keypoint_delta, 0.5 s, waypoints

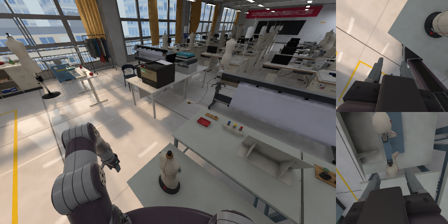R 664 851 -150, 0 100 0, 68 0 73, 70. L -364 776 369, 0 100 0, 95 0 -32, 49. Base. Camera 1176, 0 61 79, 100 0 0

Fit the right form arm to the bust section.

R500549501501501499501500499 L500500500 B500500500
